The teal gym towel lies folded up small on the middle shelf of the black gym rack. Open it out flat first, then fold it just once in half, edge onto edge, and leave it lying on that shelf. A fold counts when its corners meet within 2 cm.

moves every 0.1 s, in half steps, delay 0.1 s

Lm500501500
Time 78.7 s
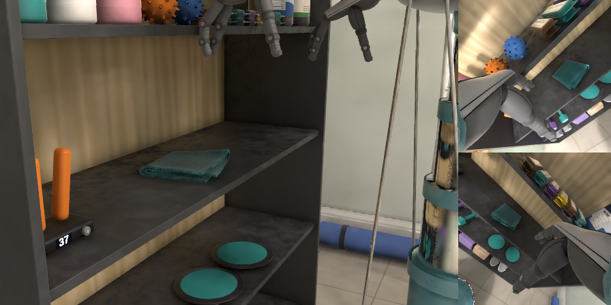C515 R556511502500600500412500547096t515488623i521606624m504606625e649474501 L503505444500600500588500453096t515512623i521394624m504394625e564472373

L502516505t500494501i500506501m500506500
L507540511499498502500t500489501i500511501m500512500
L510566519501496503500t500488501i500512501m500512500
L512584524503494503500t500488500i500512500m500512500
L514594526503494503500t500488500i500511500m500512500
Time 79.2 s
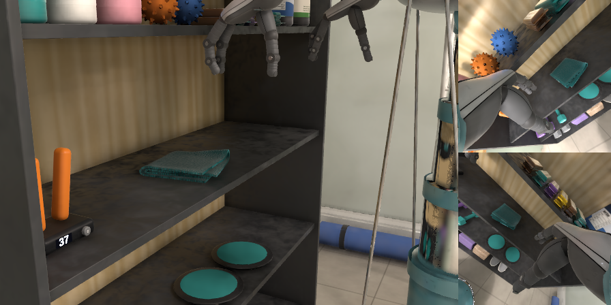C515 R556511502500600500412500547096t515488623i521606624m504606625e649474501 L504515447499600500589501455079t515500625i521407626m504406625e567473375

L516598527502496505500t500488500i500510500m500512500
L511596534502496505500t500488500i500511500m500512500e516510542
L504592540502494505500t500499500i500500499m500501500e487510540
L489578553502494505500t500489499i500507499m500503499e455510545
L469560567502494505500t500499500i500503500m500503500e434508557
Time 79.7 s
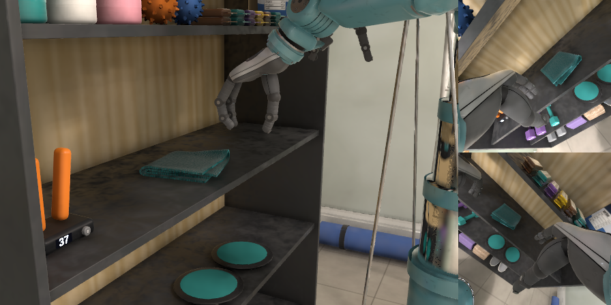C515 R556511502500600500412500547096t515488623i521606624m504606625e649473501 L507540456495600502591505459052t515486625i521420625m504420625e572475385

L454544577502492505500t500497500i500505500m500505500e427504571
L447536579502492507500t500497500m500501500e439498588
L447534579502494507500t501481497i500511499m500505499e454492602
L449534579504494506500t500499500i500501500m500502500e456482612
L460528566t500494499i500505500m500504500e458476597
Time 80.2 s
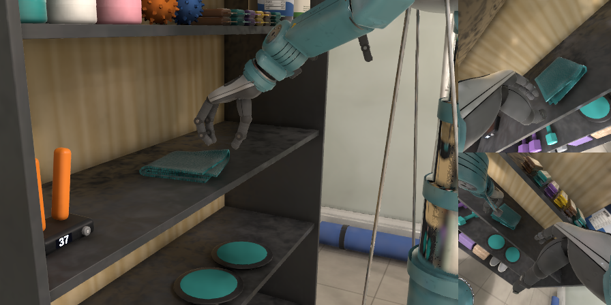C515 R556511501500600500412500547096t515488623i521606624m504606625e649474501 L494552476489599503593511465030t516473623i521430625m504426625e556476406

L474520548501496503500t499509501i500496501m500499501e461476571
L484512526e469482542
L490506511t500506501i500496500e479488522
L494504504e488492508
L499502502
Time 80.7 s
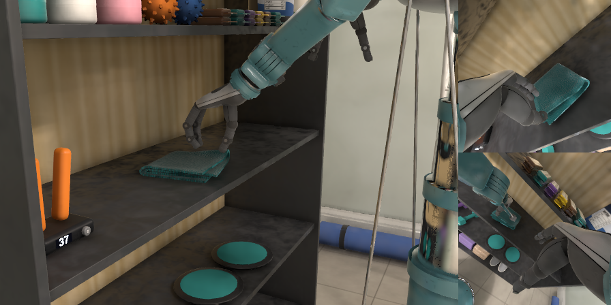C515 R556511502500600500412500547096t515488623i521606624m504606625e649474501 L488555486487599504594513468039t515480624i521426625m504426626e547470422

hold
hold
hold
hold
hold
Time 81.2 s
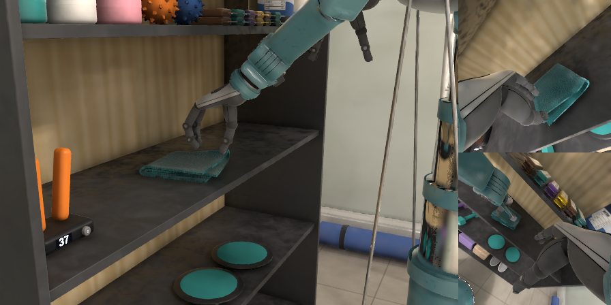C515 R556511502500600500412500547096t515488623i521606624m504606625e649474501 L488555486487599504594513468040t515481625i521426625m504426626e547470423

R500502500
R500504500e498506512
R500508500e497510520
R500512500e496514522 Le504518489
R500514500e497516520 Le503520486
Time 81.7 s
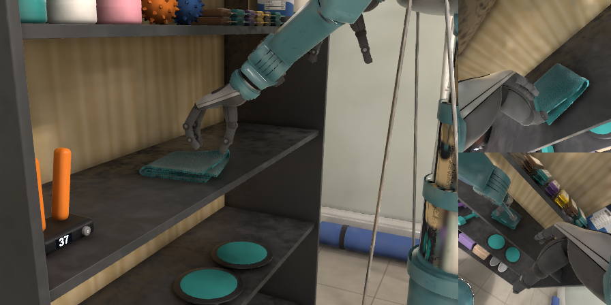C515 R556512502500600500412500547096t515488623i521606624m504606625e649475504 L488555486487599504594513467040t515481625i521426625m504426626e547471422

R500518500e496518518 L500498500e504524484
R500520500e496522518 L500498500e504528482
R500524500e496524518 Le504530482
R500526500e496526518 Le503534482
R500528500e498528512 L500498500501500503500e503536482
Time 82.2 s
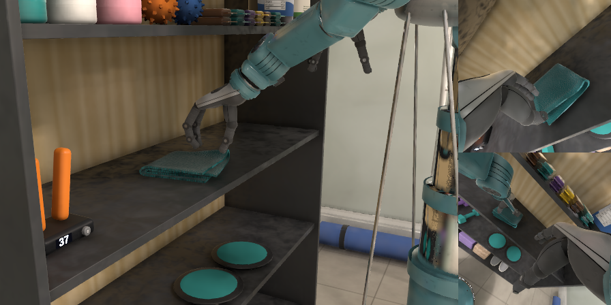C515 R556518501500600500412500547096t515488623i521606624m504606625e648480508 L488555486487599504594513467040t515481625i521426625m504426626e548478418

R500530500e498532506 Le503538482
R500532500e499534502 Le500540483
R500536500e500536500 Le499542485
R500538500e500538500 Le499544485
R500540500e500540500 Le499544487
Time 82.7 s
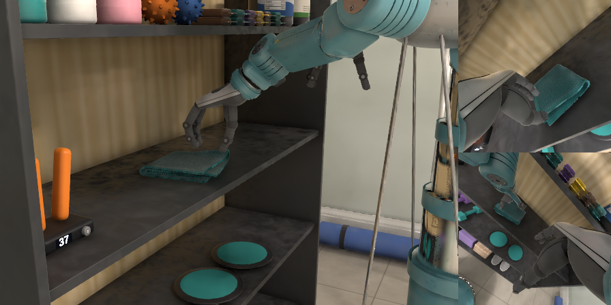C515 R556527502500600500412500547096t515488623i521606624m504606625e648488510 L488555486486599505594514468040t515481625i521426625m504426626e549488413

R500542500e500540500 Le498546489
R500542500e500540500 Le497546490
R502544501e501540503 Le497546490
R503548499e499540502 Le496546492
R501552498499500497500e497542501 Le496546494
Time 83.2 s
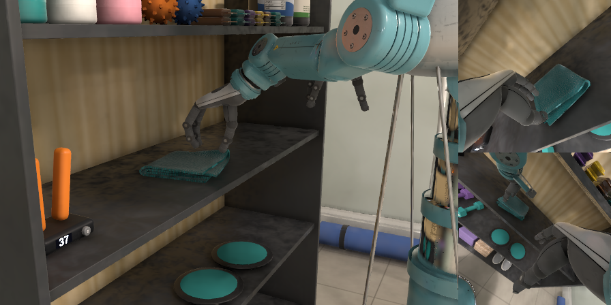C515 R556538502500600500412500547096t515488623i521606624m504606625e648498510 L488555486486599505593514468040t515481625i521426625m504426626e548500409

R501554498497500497500e498542499 Le495544496
R500554500497500497500e497540501 Le494544498
R503554499499500497500e497540501 Le492544499
R503552499499500497500e497540501 Le492544499
R503550499500500496500e497540501 Le493544502
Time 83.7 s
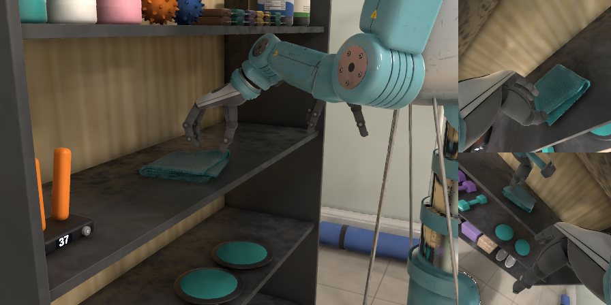C515 R557552501503600498412503547096t515488623i521606624m504606625e647509511 L488555486486599505593514468040t515481625i521426625m504426626e547512408

R503550499498500495500e497540501 Le492544504
R503550499e497540501 Le492544505
R503550499497500497500e497540501 Le492544505
R503548499e497540501 Le491544507
R503550499500500496500e497540501 Le488544508
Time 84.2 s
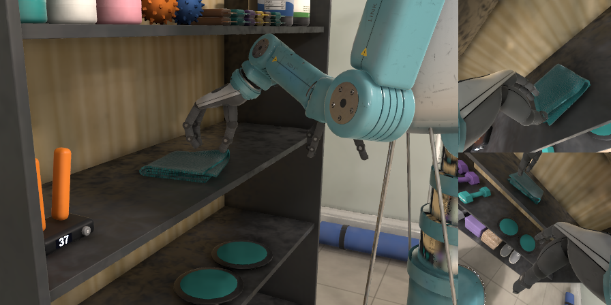C515 R558566501506600496412507547096t515488623i521606624m504606625e647520511 L488555486486599505593514467040t515481625i521426625m504426626e545524408

R503552499498500495500e496540500 Le488544510
R503550499e497540501 Le487544512
R503548499497500497500e497540501 Le488544515
R503546497498500495500e497540501 Le486544514
R503542499e496540500 Le486542516
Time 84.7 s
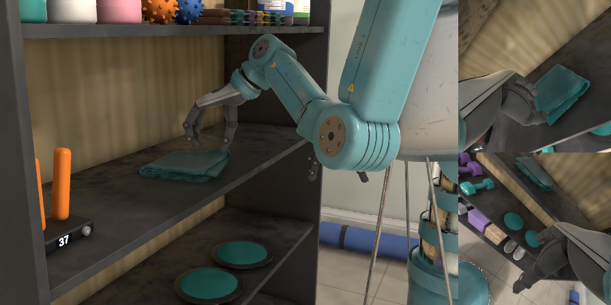C515 R558579500510599494412511547096t515488623i521606624m504606625e646530511 L488555486486599505593514467040t515481625i521426625m504426626e542535411

R503540499499500497500e497538501 L500502500e486542516
R504538500497500497500e497532501 Le487536517
R504536500498500495500e497526501 Le490530515
R503532497e497524501 Le491526514
R503530497499500497500e497522501 L500502500e491522514
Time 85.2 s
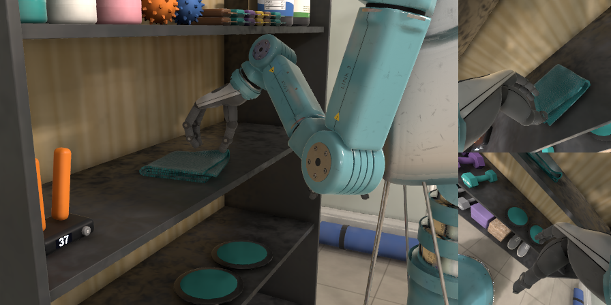C515 R559589500513599493413515547096t515488623i521606624m504606625e645539512 L488555486486599505593514467040t515481625i521426625m504426626e539545414

R503526499e497518501 Le491520512
R502522501499500497500e498516499 Le492516510
R503518499e498512499 L500502500
R501514498e498510499
R501512498e499508502 L500502500
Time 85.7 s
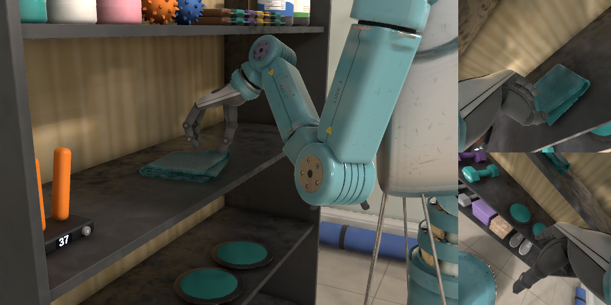C515 R560594499515599492413517546096t515488623i521606624m504606625e645544512 L488555486486599505593514467040t515481625i521426625m504426626e537551417

R500508500e499506502
Re500502500
hold
hold
hold
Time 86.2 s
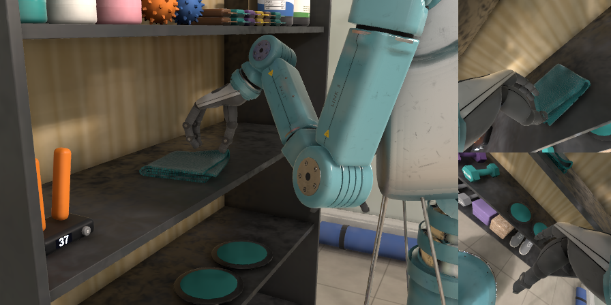C515 R560596499515599492413517546096t515488623i521606624m504606625e645545512 L488555486486599505593515467040t515481625i521426625m504426626e536552418

L491512518498500493500
L484522537496500488500
L479526545495498485500
L481528544495500485500
L486528531497500490500e483488523
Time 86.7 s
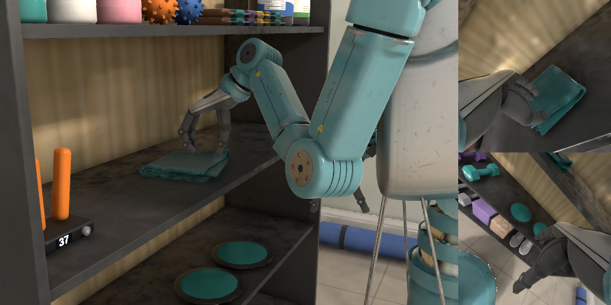C515 R560596499515599492413517546096t515488623i521606624m504606625e645545512 L485560493495600502595505468040t515481625i521426625m504426626e534550424

L493526514498500493500e484494503
L497522503500500496500e486498491
L499520502500500496500e487498489
L500514500
hold
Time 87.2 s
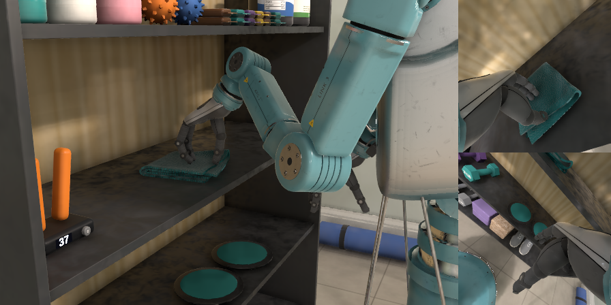C515 R560596499515599492413517546096t515488623i521606624m504606625e645545512 L484566496501600500595499468040t515481625i521426625m504426626e530549426

hold
hold
L500506500e493500495
L500510500e491500490
L498510499e492500493
